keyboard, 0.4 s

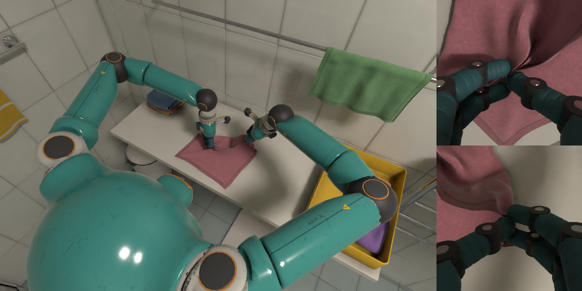R 102 702 586, -26 86 45, 62 -21 76, 0, tips 0 -3 143, 12 6 146, -12 3 144. L -52 768 599, -1 100 3, 24 4 -97, 0, tips 0 6 143, 12 -7 145, -12 -6 144. Base. Camera 1667, -2 79 61, 100 2 0

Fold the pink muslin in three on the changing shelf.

L> a1 r6 w3
